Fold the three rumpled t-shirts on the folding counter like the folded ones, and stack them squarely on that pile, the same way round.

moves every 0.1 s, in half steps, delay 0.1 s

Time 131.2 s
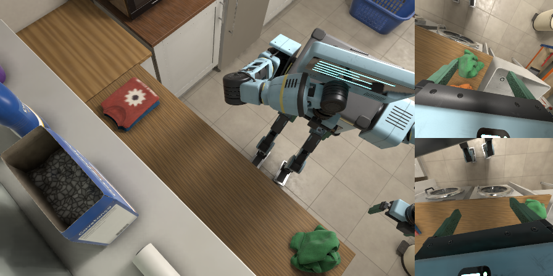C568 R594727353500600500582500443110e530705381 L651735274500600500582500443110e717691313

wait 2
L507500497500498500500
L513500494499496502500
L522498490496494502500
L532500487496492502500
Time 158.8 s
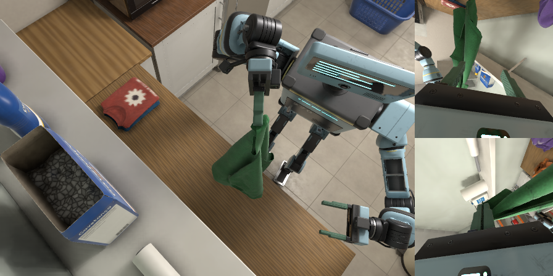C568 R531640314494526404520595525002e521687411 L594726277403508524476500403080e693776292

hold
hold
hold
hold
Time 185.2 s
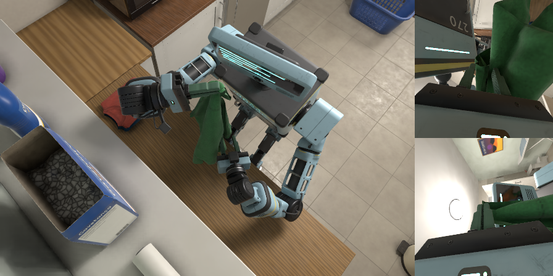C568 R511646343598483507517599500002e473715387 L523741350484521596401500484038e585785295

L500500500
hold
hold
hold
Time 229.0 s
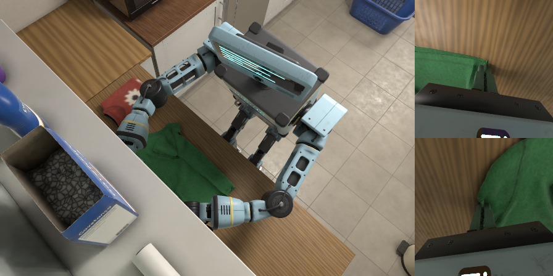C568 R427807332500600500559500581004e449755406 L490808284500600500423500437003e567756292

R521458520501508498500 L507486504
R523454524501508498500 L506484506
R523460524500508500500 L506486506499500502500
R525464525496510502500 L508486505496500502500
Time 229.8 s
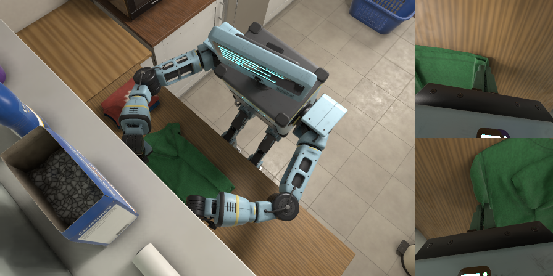C568 R437792342497600496569505573004e442752419 L493803286496600496423494437003e572754289

R535476531492512505500 L509490508494500506500
R534484528493512507500 L509494508493500507500
R534494528492510509500 L510498506492500509500
R536502529490506508500 L512502507489500510500
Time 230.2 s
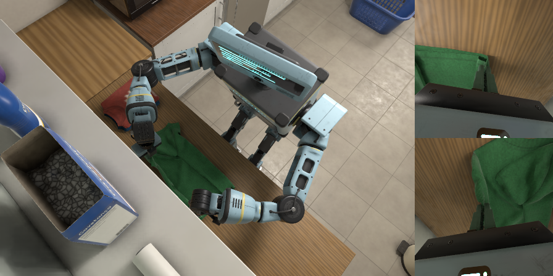C568 R444786348491599491574513566004e439751427 L495800288491599491423487437003e577754287

R535510531489502510500 L514502508489500510500
R535516531488500511500 L513504510488500511500
R536520529488500511500 L514506508488500511500
R535520527488500511500 L513506510488500511500
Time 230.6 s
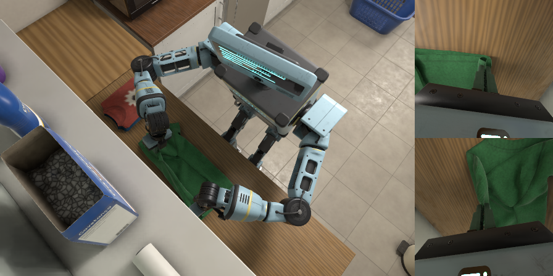C568 R452788355483597483575524562004e437753435 L498801290483597482425476439003e583756285

R534524528488500511500 L511506509488500511500
R533524527489500510500 L511508509488500511500
R534526526489500510500 L509510508491500511500e522502495
R530530523491500511500 L509514508491500511500
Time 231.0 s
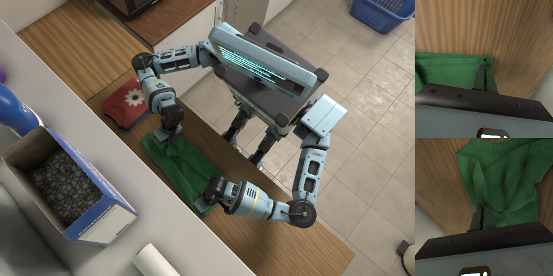C568 R459793361475593474572535559004e437757442 L500802292475593474427464442003e588757284

R527532524491500511500 L510514506489500510500
R522528518493500507500 L507514507493500507500
R517520515494500506500 L504508505494500506500
R509512508
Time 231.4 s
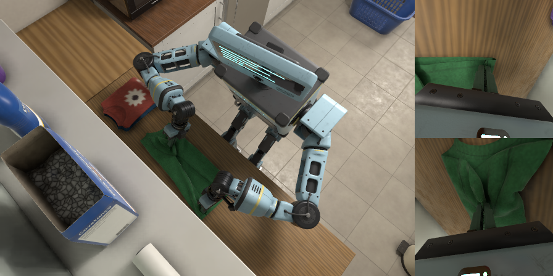C568 R465799366469589468569545557004e438761445 L502805294468589468430455444003e591759283

L502502501
hold
hold
R505502503 L504500505
R509504508 L509500508
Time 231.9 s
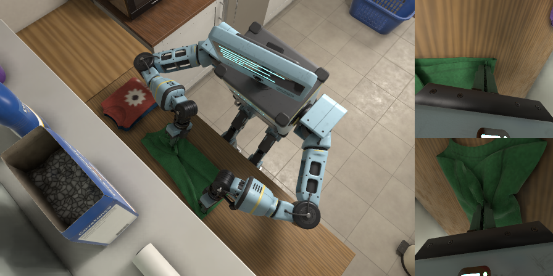C568 R466800367468589467569546556004e438762446 L503805294468588466431454445003e592759283

R513504510 L513500510
R513504510500500500520 L513500510500500500519
hold
R503502502
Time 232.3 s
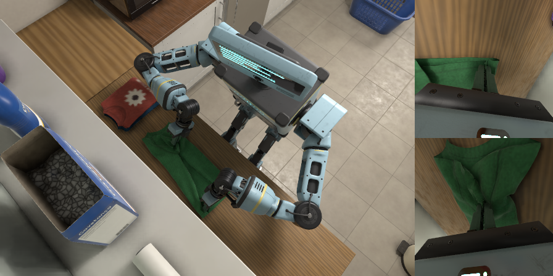C568 R469801369468589467569546556009e438763446 L505805296467588466431453445003e593760283

R500500500 L500500500
hold
hold
hold
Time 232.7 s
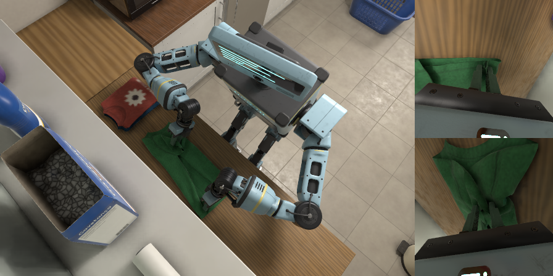C568 R469801369468589467569546556024e438763446 L505805296468588466431454445018e593760283

hold
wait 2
R505486503 L503488502
R510472506500500500504 L507474507500500500505
R515460510e494476491 L513458513
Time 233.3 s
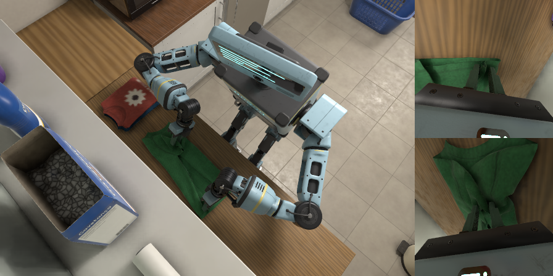C568 R469800369468589467569546556024e438763446 L505804296468588466430454445022e593759283

R517454515 L521454515
R515458521507500493500 L527458521507500493500
R510470525514500485504 L531468526514500485504
R500476531519500481500e495466516 L534472528519500481500
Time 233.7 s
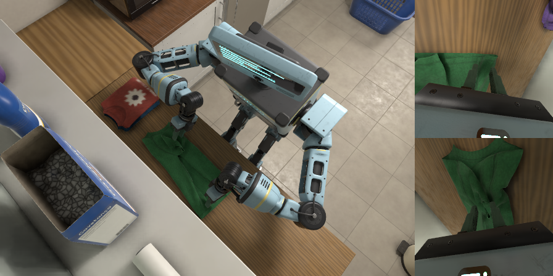C568 R473791373470590468570544557028e437757444 L510796300469590468430456444027e595755282

R494478536522500480503e493456526 L539478529523500479504
R486478541523502479500 L545478530523500479500
R479482546521502478503 L547480534521500478503
R471486550521502478500 L551486536521500478500e506488499
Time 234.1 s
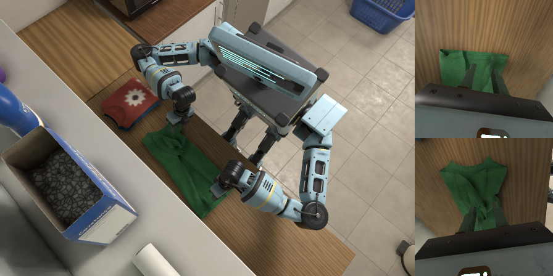C568 R472786380483597483575524562035e436750450 L518790306482597482425475439035e595752282

R466490552520500479500 L551490536520500479500e512480496
R468494544517500484500 L545494530518500483500
R475498532512500489500 L535498524513500487500
R486500515506500494500 L518500513507500493500
